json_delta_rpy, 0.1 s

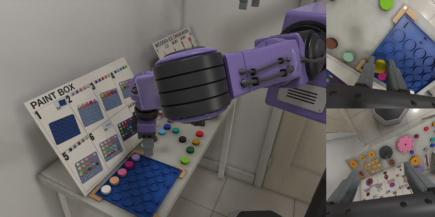R 379 -186 1216, 0 0 -100, 0 100 0, 94. L 371 379 848, 1 -2 -100, -67 74 -2, 26. Base. Camera -69 778 1335, 60 -63 -50, -73 -69 0

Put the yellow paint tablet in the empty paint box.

{"left": {"position": {"x": -2.4, "y": 8.1, "z": -0.6}, "rotation": {"roll": 0.0, "pitch": 0.0, "yaw": 1.5}, "grip": 0.23}}
